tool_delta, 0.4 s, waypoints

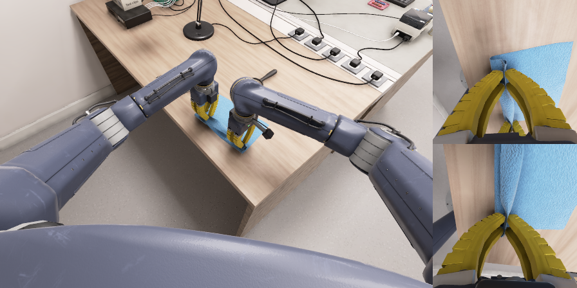R 85 693 442, 0 100 0, 71 0 70, 0. L -41 693 567, 0 100 -1, 71 1 70, 1. Camera 1470, 0 85 53, 100 0 0

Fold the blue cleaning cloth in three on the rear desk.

R500505501500500500499 L501505501499501500501
